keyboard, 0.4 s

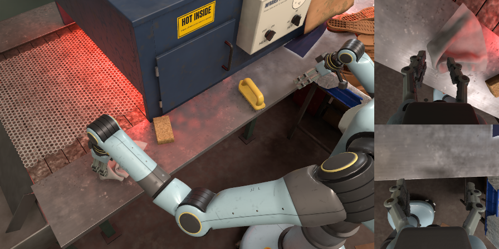R 485 871 873, -28 89 37, 79 -1 61, 104. L -266 859 465, -20 98 9, 41 0 91, 44. Camera 934, 0 81 59, 100 0 0

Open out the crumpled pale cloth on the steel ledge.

L> a16 f51 s7 q1 j1
